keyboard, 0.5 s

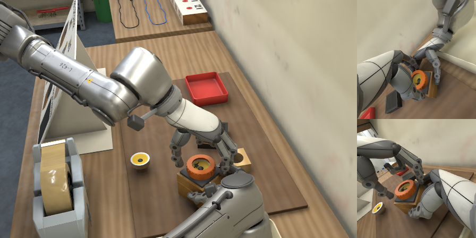R 28 619 586, -61 50 61, 71 0 71, 66, tips 12 10 134, 25 91 135, 7 92 135, -11 92 131. L 19 569 591, 0 100 2, -99 0 12, 73, tips 11 -7 133, 26 -96 135, 7 -96 135, -11 -44 67. Base. Camera 668, -3 61 79, 100 5 0

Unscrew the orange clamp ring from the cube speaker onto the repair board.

R> x15 L> w2 e50 middle 0 1 0 ring 0 0 2
